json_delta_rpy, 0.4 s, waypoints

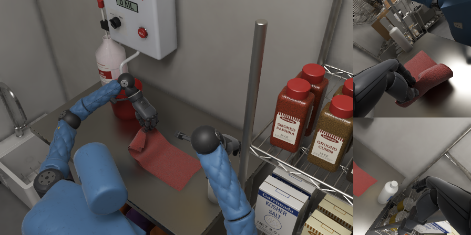R 415 -275 1266, 0 0 -100, 100 0 0, 96, tips 17 -13 122, 29 106 124, 6 107 125, -18 107 121. L 560 194 1013, 0 -2 -100, 0 100 -2, 3, tips 16 -29 123, 24 -48 124, 6 -49 125, -13 -49 121. Camera -200 -662 2116, 55 49 -68, 64 -77 -4

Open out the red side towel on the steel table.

{"right": {"position": {"x": -0.1, "y": 0.2, "z": 0.0}, "rotation": {"roll": -0.1, "pitch": -0.1, "yaw": 0.0}}, "left": {"position": {"x": -0.1, "y": 41.4, "z": -56.5}, "rotation": {"roll": 0.2, "pitch": 0.2, "yaw": 0.0}, "grip": 0.00, "thumb": {"thumb_x": 4.0, "thumb_y": -32.8, "thumb_z": -13.0}, "index": {"index_x": -1.0, "index_y": 17.7, "index_z": -9.0}, "middle": {"middle_x": 0.0, "middle_y": 10.1, "middle_z": -5.9}, "ring": {"ring_x": -0.3, "ring_y": 0.6, "ring_z": 0.0}}}
